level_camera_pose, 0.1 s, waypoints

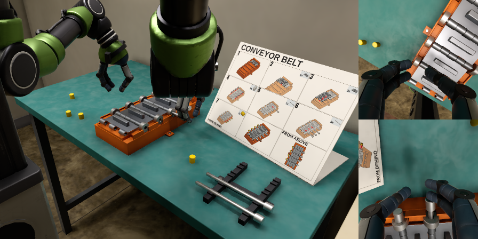R 38 470 851, 0 100 0, -67 0 -74, 24, tips 0 -21 145, 12 19 147, -12 20 147. L -204 383 883, -7 99 14, 96 10 -26, 21, tips 0 20 145, 12 -19 146, -12 -19 146. Base. Camera 1379, 0 50 87, 100 0 0
R510618463500600500433500426024t500500500i500500500m500500500 L449596471493599514596510474021t500500500i500500500m500500500 B500500500

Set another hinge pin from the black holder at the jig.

R508618465500600500433500426023t500500499 L449596471493599514596510473021t500499500i500501500m500501500
